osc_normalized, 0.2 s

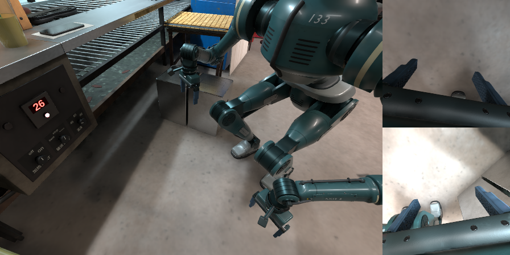R 294 -295 453, 0 0 -100, 0 -100 0, 110. L 295 274 243, 0 0 -100, 0 -100 0, 110. Camera 671 345 935, -38 -62 -68, -86 51 3

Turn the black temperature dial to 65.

[-0.001, 0.001, -0.003, 0.000, 0.000, 0.000, -1.00, 0.001, 0.001, -0.018, 0.000, 0.000, 0.000, -1.00]
